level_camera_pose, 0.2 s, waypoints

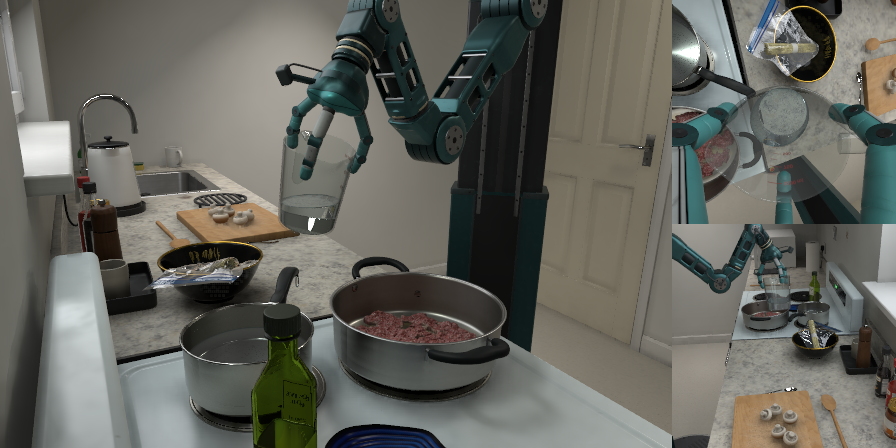R -29 118 841, -30 92 23, 24 -16 96, 110, tips 0 -65 153, 54 31 153, -54 31 153. Camera 1312, 0 26 96, 100 0 0
R493529460470592523524484596110t500500500i500500500m500500500

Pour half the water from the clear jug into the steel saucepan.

R491529455466591526516478596095t500529499i459472491m541473491
